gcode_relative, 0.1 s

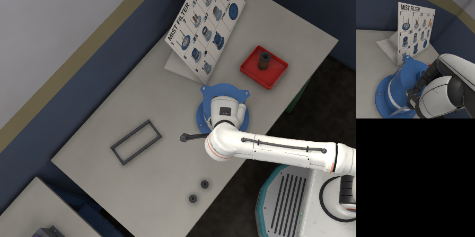R 569 -90 1051, 2 -1 -100, 16 -99 1, 0, tips 36 71 167, 25 80 176, 9 64 88, -15 61 79, -31 59 72. Camera 474 299 2308, 18 -27 -95, -95 -29 -9

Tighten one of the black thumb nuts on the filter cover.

G91 G1 X0.1 Y0.2 Z-0.3 A0.1 B0.2 C-1.2 S0.0
